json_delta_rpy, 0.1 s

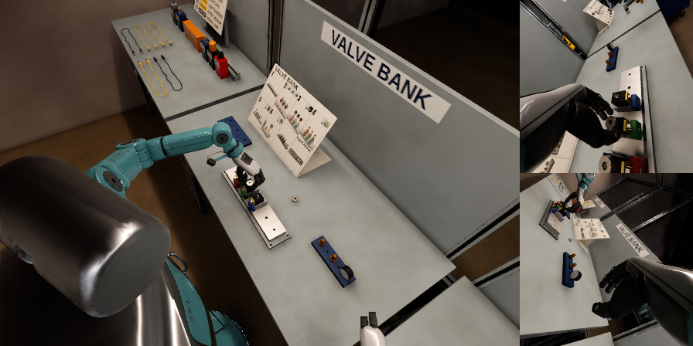R 481 -260 172, 50 19 -85, 45 78 44, 30, tips 15 24 125, 24 69 125, 6 69 125. L 458 334 107, -1 1 -100, -62 78 2, 30, tips 15 -24 124, 24 -69 125, 6 -69 125. Base. Camera 182 -229 977, 30 53 -79, 87 -49 0

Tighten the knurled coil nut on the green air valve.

{"left": {"position": {"x": -0.1, "y": 0.3, "z": 0.5}, "rotation": {"roll": 0.5, "pitch": -0.1, "yaw": 11.3}, "grip": 0.22}}
